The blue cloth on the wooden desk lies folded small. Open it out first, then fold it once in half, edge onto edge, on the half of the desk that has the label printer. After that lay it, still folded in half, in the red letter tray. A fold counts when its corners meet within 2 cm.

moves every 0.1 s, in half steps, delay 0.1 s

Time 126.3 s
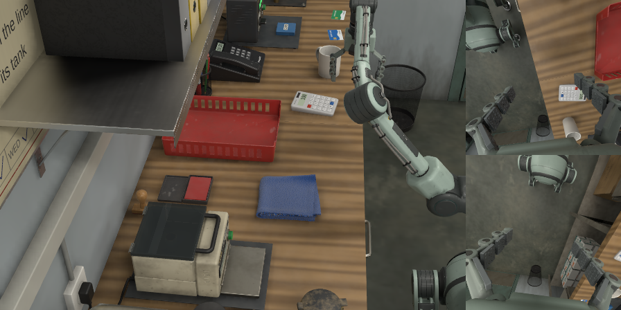C538 R691753665500600500401500515116e745718604 L583758662500600500401500514116e574724582

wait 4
R500498500 L500498500
R500490500e500490500 L500490500e500490500
R500474500e500474500 L500474500e500474500
R500460500e498462500 L500460500e500460500
R500450500e496458500 L500450500e504456500
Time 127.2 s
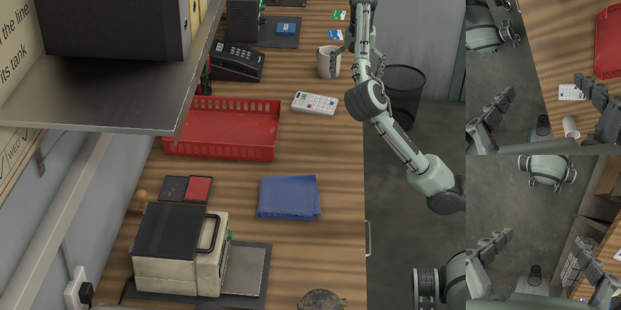C538 R691750665500600500401500514116e745715604 L583755662500600500401500514116e575722582

R500450500e496460502 L500450500e504456502
R500458500e500460500 L500458500e500460500
R500462500e502460500 L500462500e498460500
R500462500e502460500 L500462500e498460498
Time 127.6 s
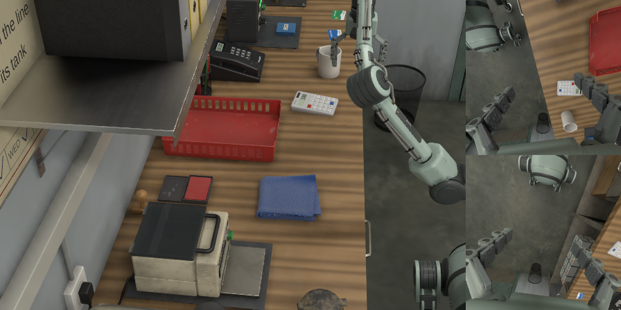C538 R691740665500600500401500514116e744706604 L583744662500600500401500514116e575712582

R500468500e504460500 L500468500e496462498
R500484500e504470498 L500484500e496474496
Re502488498 L500496500e498490498
hold
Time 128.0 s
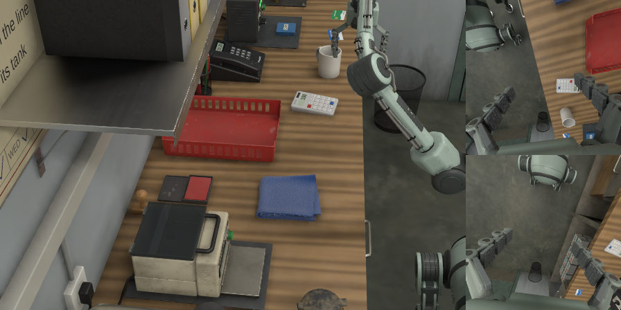C538 R691733665500600500401500514116e745698604 L583738662500600500401500514116e574704582

hold
hold
hold
L494498500502498500500
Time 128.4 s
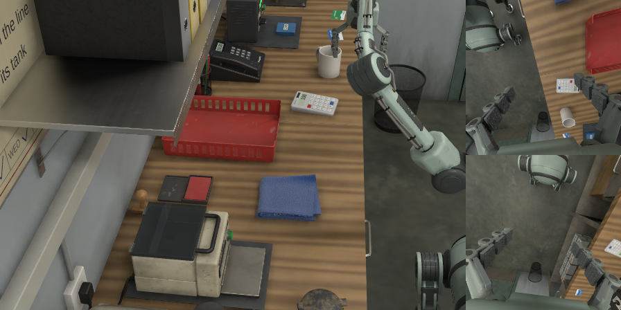C538 R691733665500600500401500514116e745698604 L583738662500600500401500514116e574704582

L476490501508494504500
L446478500518488511500
L416466498529480515500
L392456493537474518500
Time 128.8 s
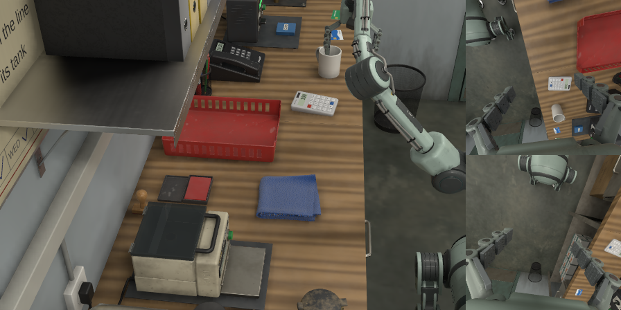C538 R691733665500600500401500514116e745698604 L575735662494599509400494507116e573705579

L379448484539470520500
L375446478539470522500e473532441
L381450475535472522500e472536447
L397458473529476517500
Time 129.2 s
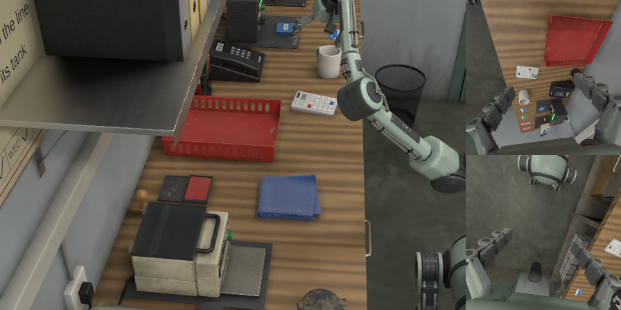C538 R691733665500600500401500514116e745698604 L549724658476591535403481482116e567711565

L425468477523482513500
L457482486514488509500
L482494495
hold
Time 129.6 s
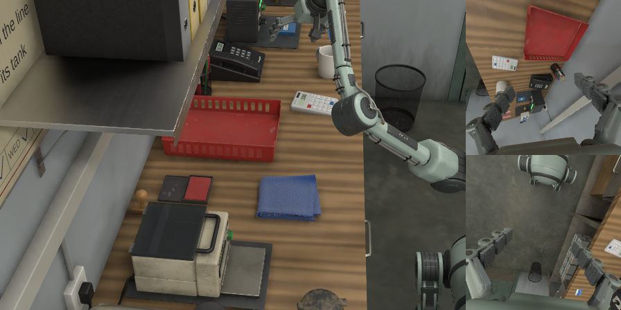C538 R691733665500600500401500514116e745698604 L534718654465583544408478468116e564716558

L500498500500500502500
hold
L502500500
hold
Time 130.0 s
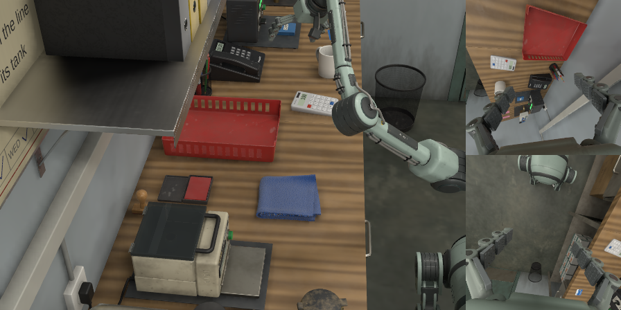C538 R691733665500600500401500514116e745698604 L534718654464582544408477468116e564716558

hold
L498500500
L498500502502500500500e492510502
L496502502504502502500e486516501
L494504502504502502500e484520501
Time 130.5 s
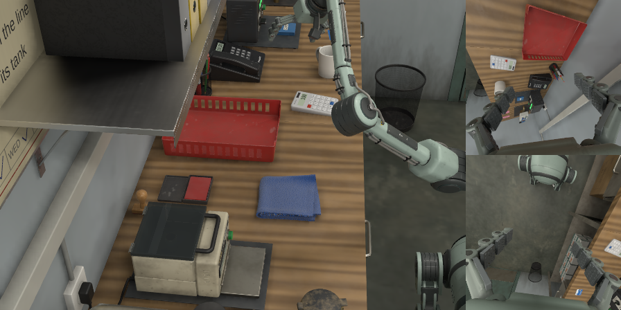C538 R691733665500600500401500514116e745698604 L534718654464582544408477468116e563717558

L494502504506502502500e482524503
L494502506508502504500e478530503
L494500508510502504500e476536505
L492500508512502505500e474540509
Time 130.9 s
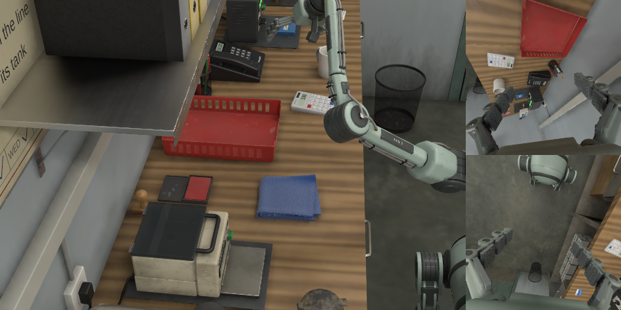C538 R691733665500600500401500514116e745698604 L533718655463579549408476468116e559722558

L492496510514502505500e471546511
L493492512516502505500e469552517
L493488512520502507500e469556519
L493484512524502507500e471560521
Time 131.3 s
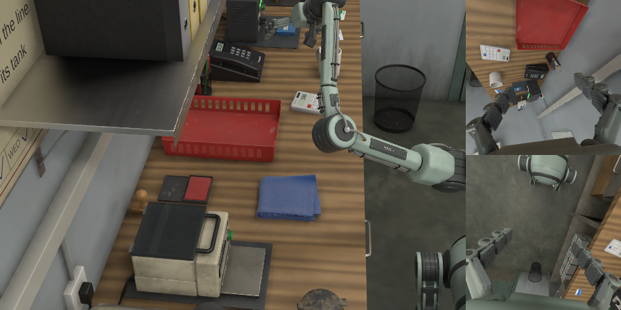C538 R691733665500600500401500514116e745698604 L531717657461572558408477467116e553732561

L496478510526500505500e473564531
L498470508530498505500e476564537
L498464506534496506500e480564543
L498458500536496504500e484566551
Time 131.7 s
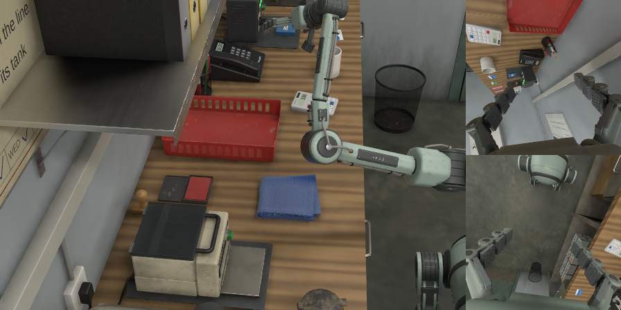C538 R691733665500600500401500514116e745698604 L530712660458557571409480463116e546747567

L496452492540494502500e487568559
L497446484544492500500e493568568
L495442476548490498500e500564576
L492444466550488494500e508558580
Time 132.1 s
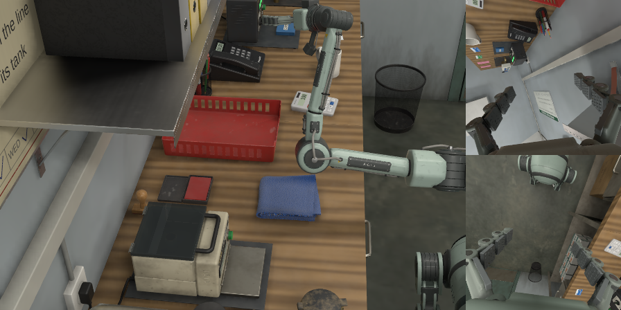C538 R691733665500600500401500514116e745698604 L530702658454532583412491454116e544762580

L488446453553488488500e514550585
L485448441555486485500e524544593
L481458431557484481500e534536598
L476472423557484475500e542522598
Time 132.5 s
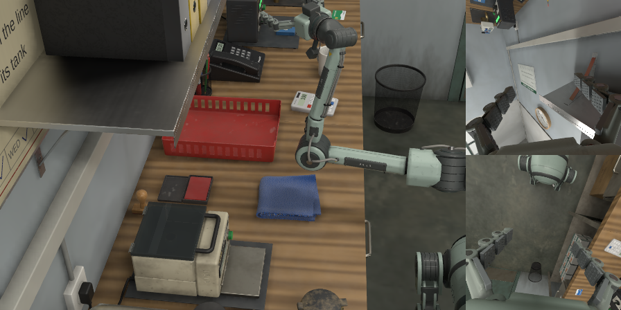C538 R691733665500600500401500515116e745698604 L527689647448501585417519448116e547773599

L466490416560482467500e551512600
L454510410560478459500e558502597
L442538409554476450500e562490591
L432566415545474446500e560482579
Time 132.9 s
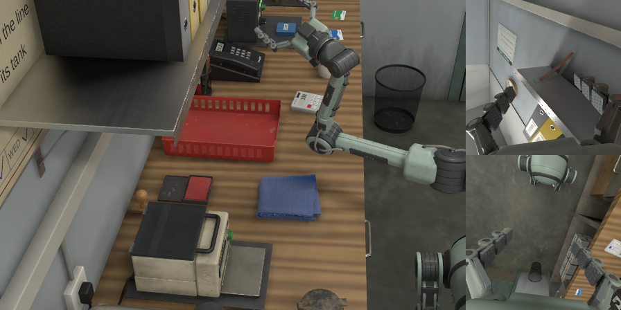C538 R691733665500600500401500514116e745698604 L520687629434480573433560457116e558776621

L429588427535472442500e551480560
L433602437525472439500e540476544
L442612445517472439500e536476534
L454620452511472438500e533478530
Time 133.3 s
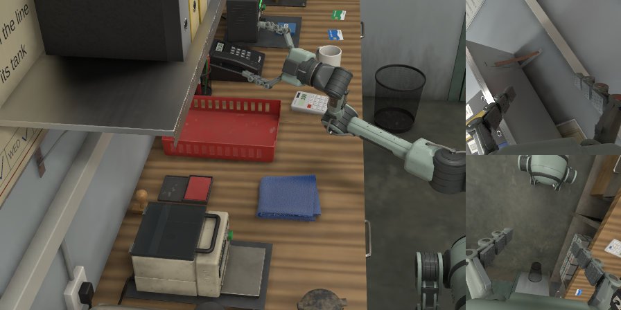C538 R691733665500600500401500514116e745698604 L504705612416494554474592470116e570771635

L468624460507474438500e527478521
L482624465503476438500e523476517
L497620468499478440500e519482515
L511614472497480444500e519482513
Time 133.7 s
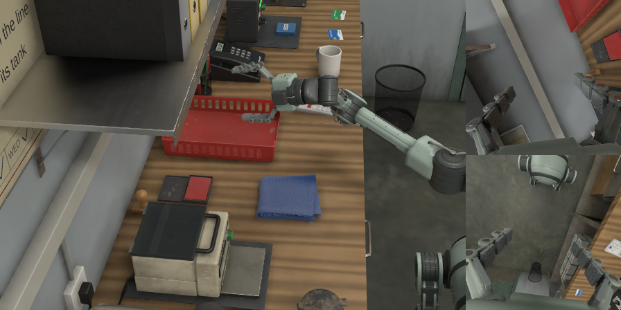C538 R691733665500600500401500514116e745698604 L497733603413531538523594476116e577766641

L523608477496482446500e521480513
L533598481494484446500e520476511
L543588484492486448500e522474511
L549580484492488452500e520476509
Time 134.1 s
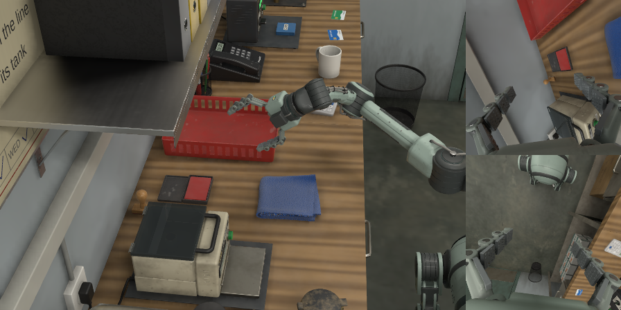C538 R691733665500600500401500514116e745698604 L502757598429565527562576480116e581761644

L553570486492490454500e516480507
L555558488490492455500e516480507
L555548488490492459500e518480507
L554540490490494463500e516482505
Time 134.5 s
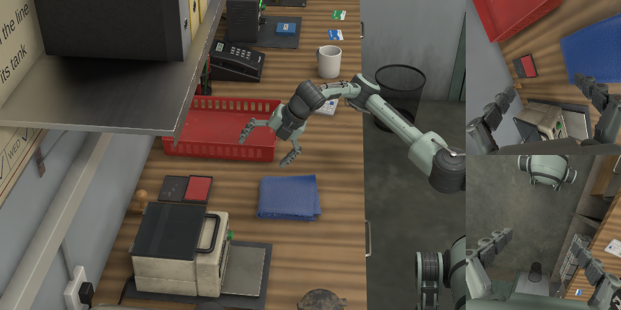C538 R691733665500600500401500514116e745698604 L513772594455587517586548482116e586756646

L550532490489494467500e514486505
L549526490491496470500e512482503
L544520492491496472500e512482503
L540514494491496476500e510488502
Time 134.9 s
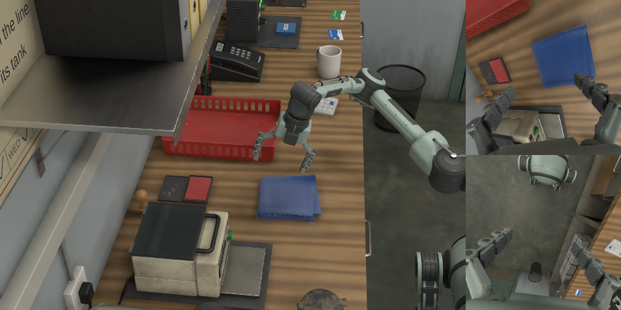C538 R691733665500600500401500514116e745698604 L525780592478597509596523484116e589753647

L536510494493498480500e510494504
L530508493493498482500e508488500
L524504495495498486500e506490500
L518502497496500490500e502496500
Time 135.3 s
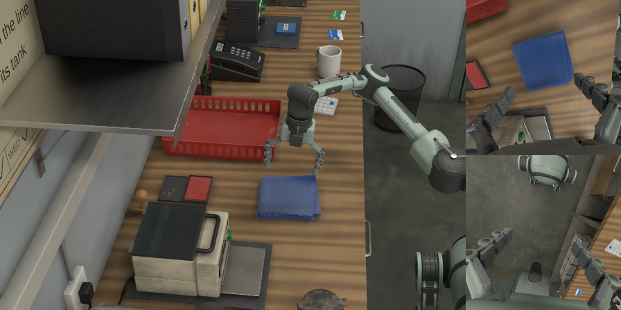C538 R691733665500600500401500515116e745698604 L533783591494600503599507485116e592750648

L512502497496500492500e502498500
L508502498e502498500
L504500500498500498500e502498500
L500500500
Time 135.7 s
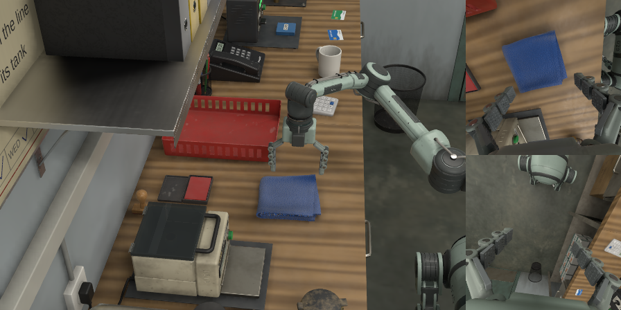C538 R691733665500600500401500514116e745698604 L536783590500600500599500486116e592749648

hold
hold
hold
R500506500e502506500 L500506500e500506500
R500522500e502522500 L500522500e500520500
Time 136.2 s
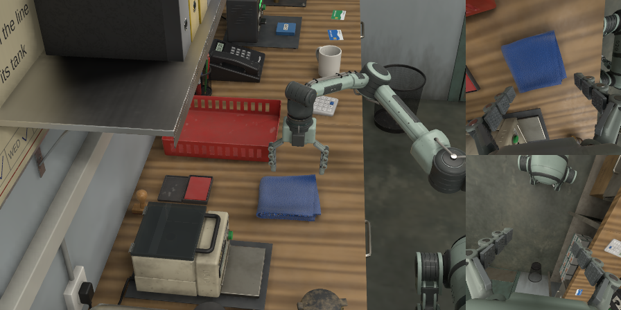C538 R691733665500600500401500514116e745698604 L536783590500600500599500485116e592749648

R500538500e500536500 L500538500e500536500
R500548500e502542500 L500548500e500544500
R500550500e506542500 L500550500e500546502
R500544500e504542502 L500544500e500544502
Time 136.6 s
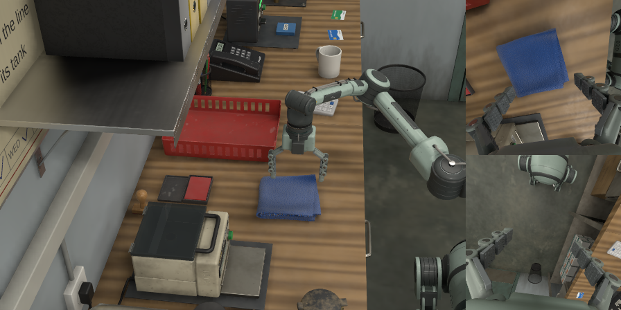C538 R691741665500600500401500514116e746705604 L536791590500600500599500485116e592756648

R500540500e500540500 L500540500e500540500
R500538500e498540500 L500538500e500540500
R500532500e496540500 L500534500e500536498
R500522500e494534500 L500520500e498528498
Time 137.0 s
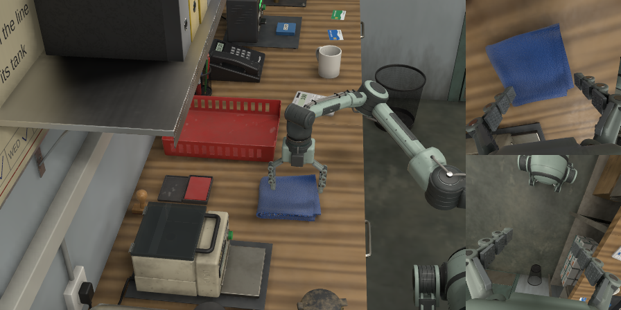C538 R691751665500600500401500515116e746714604 L536801590500600500599500485116e592766648

hold
hold
hold
hold
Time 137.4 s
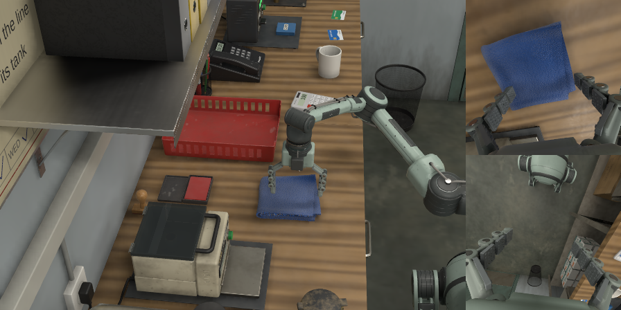C538 R691753665500600500401500514116e745718604 L536803590500600500599500485116e592769648

L500502500
L500500500500500500489
L500498498e504486498
R500500500 L498498498500500500471e508476496
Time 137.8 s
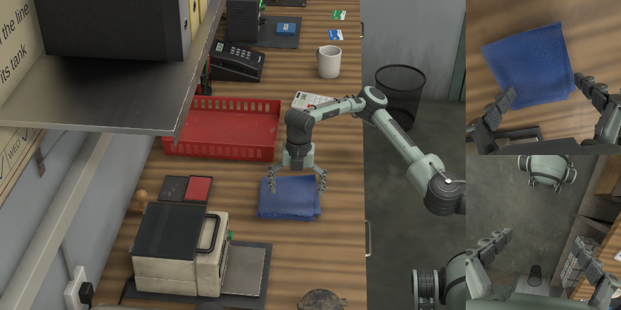C538 R691753665500600500401500514116e745718604 L536803590500600500599500486116e592769648

L496496498e506474494
L496496496500500500460e504478494
L496494496500500500467e506476494
L496494496500500500464e506476494
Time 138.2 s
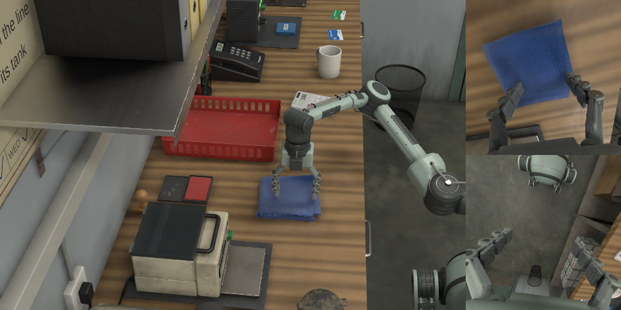C538 R691753665500600500401500514116e745718604 L535802589500600500599500485081e594764647

L498496496e506478494
L498502498500500500491e508480496
L498512500e510484498
L500520498e510486498
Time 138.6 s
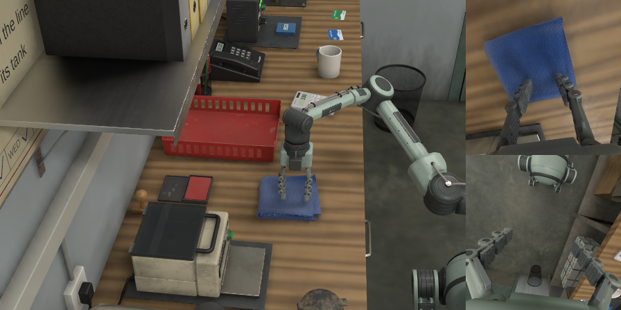C538 R691753665500600500401500514116e745718604 L535802589500600500599500485050e595759645

L502522496e508490498
L508518490e506490498
L519510479
L523506471
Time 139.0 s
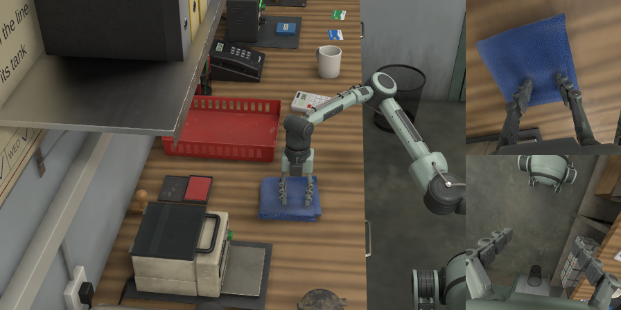C538 R691753665500600500401500514116e745718604 L536806587500600500599500485050e597756645

L521504473
L515504479
L509504488
hold
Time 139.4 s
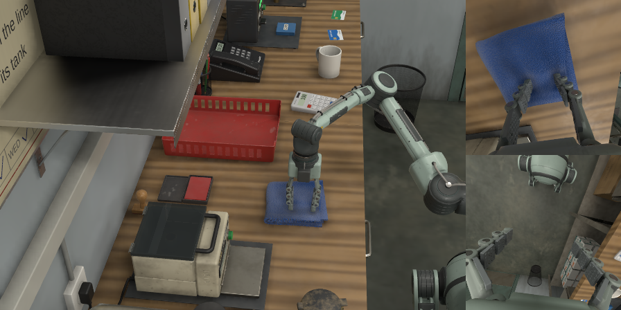C538 R691753665500600500401500514116e745718604 L540806582500600500599500485050e597755644

hold
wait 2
L511504486
L521504473
L532504459
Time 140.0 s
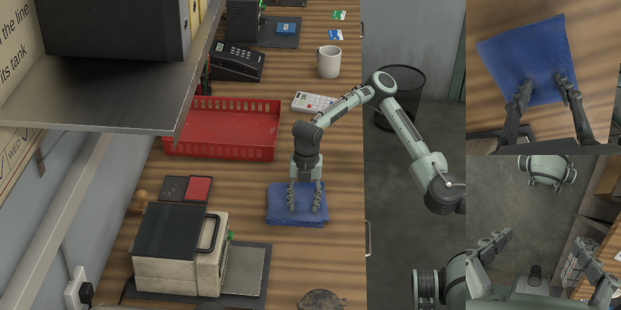C538 R691753665500600500401500514116e745718604 L541806581500600500599500485050e596755644

L540504450
L545504444
L547504444
L547504444
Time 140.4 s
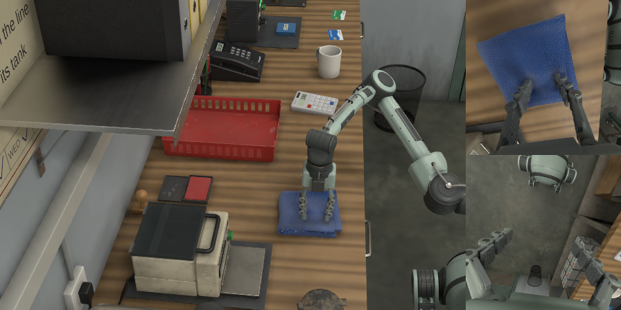C538 R691753665500600500401500514116e745718604 L549806571500600501599501485050e594752642

L545504446
L536504456e487482481
L526502467498500498494
L517488481
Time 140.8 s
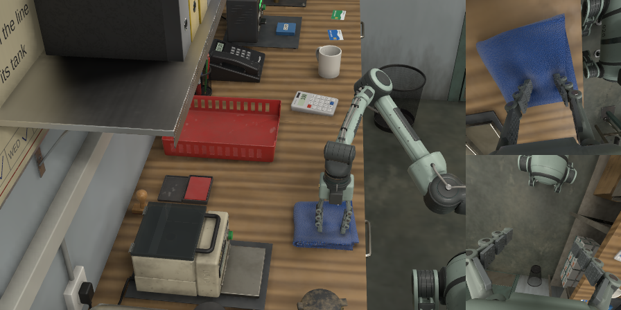C538 R691753665500600500401500514116e745718604 L558806560499600501599501485050e591748637

L512474493500500500490
L528468497
L546470498498500500490
L550478498
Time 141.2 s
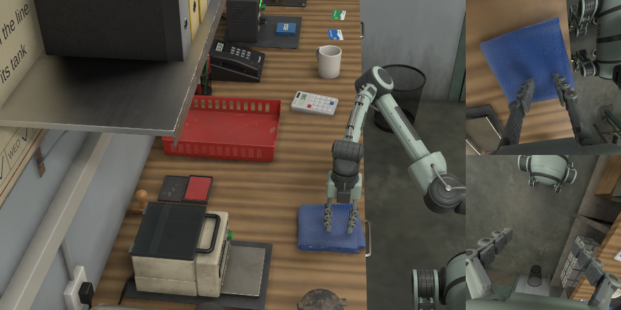C538 R691753665500600500401500514116e745718604 L563801557499600501599501485041e592746636

L544490500500500498500
L526496499
hold
L500500500
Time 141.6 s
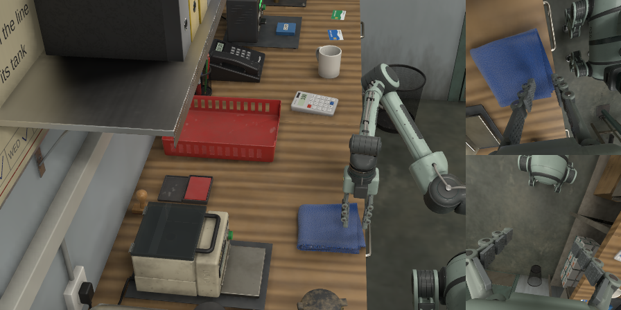C538 R691753665500600500401500514116e745718604 L571798557499600500599501485036e596745638

L500502500500500500503
hold
L500500500500500500504
L502506500
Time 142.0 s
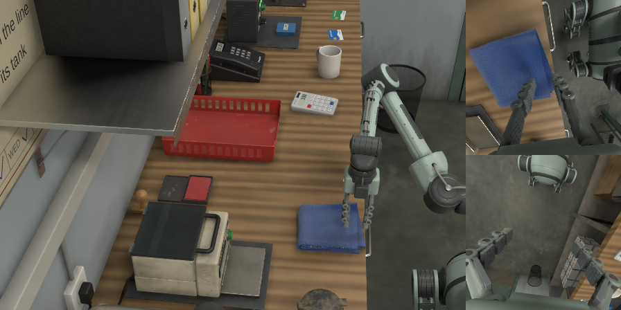C538 R691753665500600500401500514116e745718604 L572798557500600500599500485036e596745638

L506516500
L508524500
L506526500
L502526500
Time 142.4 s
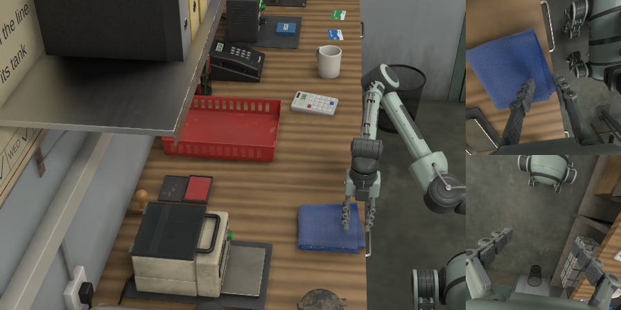C538 R691753665500600500401500514116e745718604 L573802557500600500599500485040e596746638

L502524500500500500494
L500516500
L496506500500500500490
L496502502500500500490
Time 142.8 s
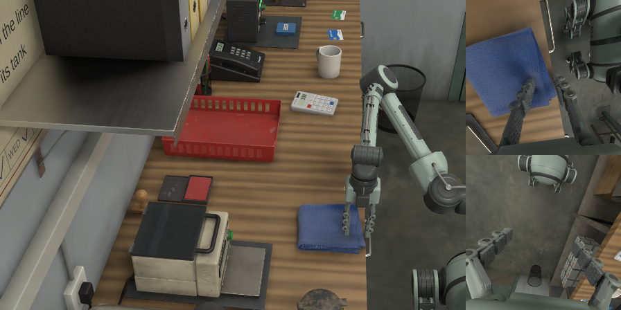C538 R691753665500600500401500514116e745718604 L573806557500600500599500485040e595747639

L496502502500500498490
L496504502500500498490
L496504500500500500490
L496504500500500500490
